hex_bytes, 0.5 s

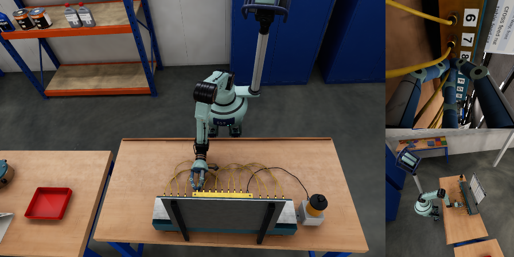R -95 1251 606, -13 15 -98, -50 -87 -7, 0, tips 0 -8 148, 7 3 149, -8 5 148. Base. Camera 1310, -8 78 62, 100 10 0

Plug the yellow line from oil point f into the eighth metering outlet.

80F806842800800800FFF800800800800800800800800800800800800
